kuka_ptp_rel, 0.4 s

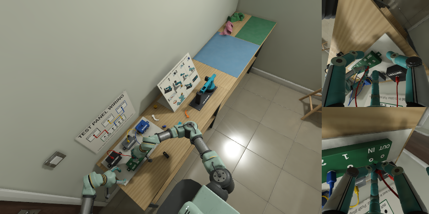R joints 65 33 -70 103 -137 77 163, 563 -44 893, 33 47 -82, 38 73 57, 6, tips 0 -7 145, 11 4 147, -13 4 148. L joints 84 35 -80 89 -109 99 98, 526 109 953, -9 -36 -93, 24 90 -37, 60, tips 0 38 147, 33 -19 147, -33 -19 147. Torso joints 351. Base. Camera 122 7 2069, 40 -35 -85, -76 -64 -10

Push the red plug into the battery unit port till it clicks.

R: PTP_REL {A1 0.07, A2 0.23, A3 -1.07, A4 -0.26, A5 0.37, A6 -1.40, A7 0.53}
R: GRIP(0.2)
L: PTP_REL {A1 -0.06, A2 0.00, A3 -0.01, A4 0.00, A5 -0.02, A6 -0.05, A7 0.00}
L: GRIP(60.2)
